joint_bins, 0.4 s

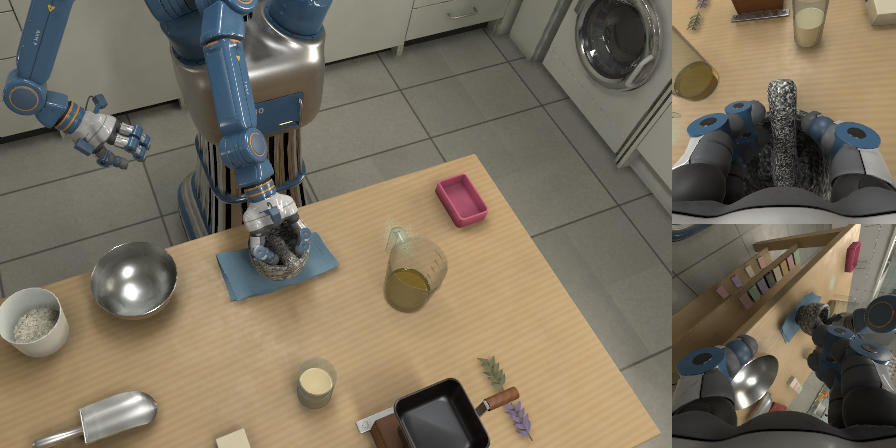R joints 6 23 -54 112 -129 -72 33, 357 -368 202, 36 64 -68, 34 59 73, 50, tips 0 -37 116, 15 35 118, -15 36 117. L joints -65 88 -58 73 12 18 136, 632 -137 126, 74 12 -66, 8 -99 -9, 32, tips 0 28 116, 15 -26 117, -15 -26 117. Torso joints 256. Camera 1215 -389 1238, -46 28 -84, 40 91 9

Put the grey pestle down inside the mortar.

128 128 128 128 128 128 128 112 128 128 128 128 128 128 128 128 128 124 124 128 133 128 129 127 84 128 129 128 128 127 128 128 127 128 128
